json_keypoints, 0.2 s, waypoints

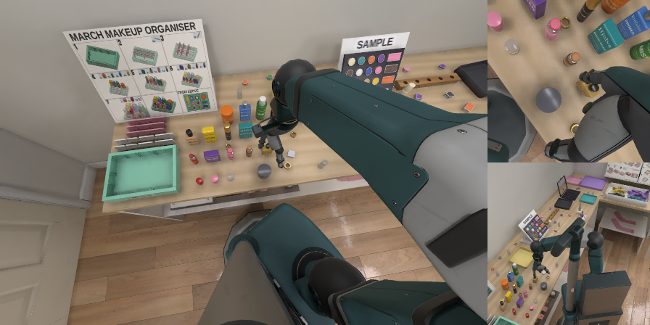R 166 307 142, -18 -62 -76, 20 74 -65, 51, tips 15 21 125, 25 134 107, 5 40 64. Base. Head 52 69. Camera -25 217 606, 23 28 -93, 78 -62 0
{"arm": {"points": [187.5, 381.7, 233.4, 159.2, 280.7, 165.1, 173.4, 333.0, 119.0], "thumb": [15.0, 21.3, 124.8], "index": [25.5, 134.3, 107.0], "middle": [5.5, 40.4, 63.7]}, "base": [0.0, 0.0, 0.000], "head": [0.900, 1.200]}

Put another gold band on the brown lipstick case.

{"arm": {"points": [166.1, 419.4, 234.0, 149.3, 316.7, 164.5, 157.3, 370.7, 119.1], "thumb": [15.0, 21.2, 124.8], "index": [26.0, 135.8, 105.4], "middle": [5.5, 40.5, 63.6]}, "base": [0.0, 0.0, 0.001]}
